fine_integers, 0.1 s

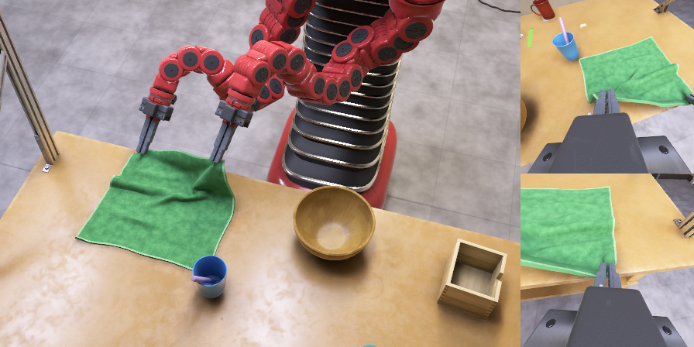R 581 -459 19, 73 -15 -67, -21 -98 0, 4. L 634 -218 136, 72 -19 -67, -26 -97 -1, 3. Camera 1541 177 1409, -56 -17 -81, -29 96 0
58142,-45925,1878,27790,-2883,12371,380,63356,-21785,13603,27563,-3686,12270,290

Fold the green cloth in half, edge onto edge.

58176,-45874,2815,27802,-2878,12351,156,63367,-21778,13597,27564,-3688,12275,51
